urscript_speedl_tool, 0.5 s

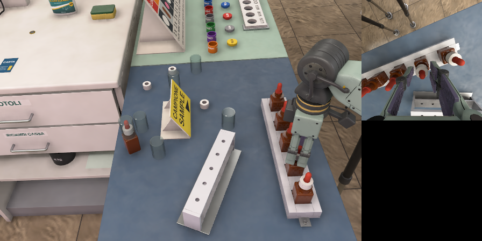R 224 616 487, 0 100 0, -38 0 -93, 38. Base. Camera 715, -6 71 70, 100 8 0

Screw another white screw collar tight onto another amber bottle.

speedl(in_tool([0.002, 0.002, 0.000, 0.00, 0.00, -0.43]), a=5)
rq_move(173)
set_base([0.000, 0.000, 0.000])
